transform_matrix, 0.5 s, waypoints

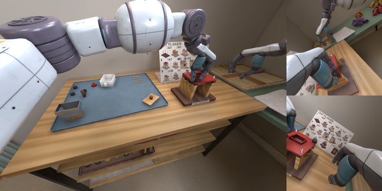R 704 -590 166, 11 5 -99, 99 11 11, 45, tips 22 25 153, 29 90 155, 6 91 154. L 676 -335 166, 0 0 -100, -20 98 0, 14, tips 20 -33 153, 24 -80 154, 9 -54 87. Camera 263 -9 401, 78 -8 -62, -11 -99 0
right matrix: -0.116 0.988 0.106 0.704 0.993 0.111 0.048 -0.590 0.035 0.111 -0.993 0.166; gripper: 0.045; thumb: 0.022 0.025 0.153; index: 0.029 0.090 0.155; middle: 0.006 0.091 0.154
left matrix: -0.979 -0.203 -0.003 0.676 -0.203 0.979 -0.003 -0.335 0.003 -0.002 -1.000 0.166; gripper: 0.014; thumb: 0.020 -0.033 0.153; index: 0.024 -0.080 0.154; middle: 0.009 -0.054 0.087

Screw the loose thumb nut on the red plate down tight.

right thumb: 0.022 0.024 0.153
left matrix: -0.979 -0.203 -0.003 0.676 -0.203 0.979 -0.003 -0.335 0.003 -0.002 -1.000 0.167; gripper: 0.000; thumb: 0.016 -0.045 0.152; index: 0.028 -0.068 0.152
